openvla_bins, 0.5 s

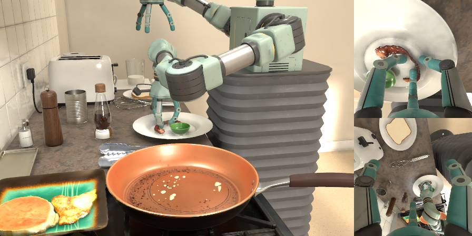R -95 -353 1356, 1 95 31, 76 20 -62, 142, tips 0 -82 147, 71 41 147, -71 41 147. L -46 13 1202, 1 95 32, -70 -22 68, 31, tips 0 23 147, 20 -12 146, -20 -12 147. Camera 414, 0 -95 -32

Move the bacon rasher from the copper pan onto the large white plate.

128 128 128 128 128 128 255 128 128 128 128 128 128 128 128 128 129 68 107 128 128 128 55 128 128 128 128 129 127 128 128 128
